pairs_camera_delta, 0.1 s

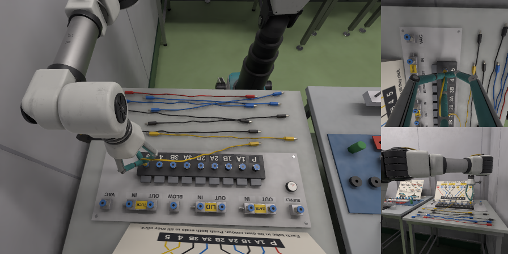R -138 93 578, 1 42 91, 52 -78 35, 0, tips 0 -4 200, 7 3 200, -5 2 201. Base. Camera 654, -1 -43 -90

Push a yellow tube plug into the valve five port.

position x=+0 y=-2 z=-4 rotation rx=-0.1 ry=+0.0 rz=+0.0 grip=+26 thumb thumb_x=+0 thumb_y=+19 thumb_z=-8 index index_x=-25 index_y=-14 index_z=-12 middle middle_x=+26 middle_y=-14 middle_z=-13 | base forward=+0 left=+0 turn_left=+0.0
